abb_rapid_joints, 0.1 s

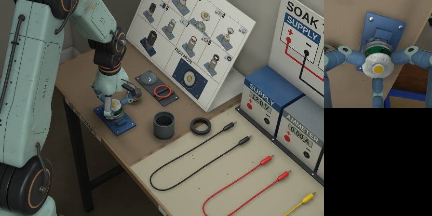R joints 12 27 115 3 30 -135, 413 -93 47, -1 0 -100, -51 86 0, 41, tips 0 -28 131, 25 14 132, -25 14 132. Torso joints 269. Base. Camera -595 -373 1169, 67 9 -73, 14 -99 0
MoveAbsJ [12.1,26.8,115.0,3.4,30.5,-135.3], vmax, fine, tool0;
g_MoveTo 41.2;
Set_thumb [0.0,-28.2,131.5];
Set_index [25.3,14.0,132.3];
Set_middle [-25.0,13.9,131.9];
Set_torso [268.7];
Set_base [0.0,0.0,0.0];

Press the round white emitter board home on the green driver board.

MoveAbsJ [12.1,27.3,115.1,3.5,29.9,-135.3], vmax, fine, tool0;
g_MoveTo 26.3;
Set_thumb [0.0,-24.7,130.1];
Set_index [20.2,10.7,130.0];
Set_middle [-20.5,11.0,129.9];
Set_base [-0.2,0.1,0.0];
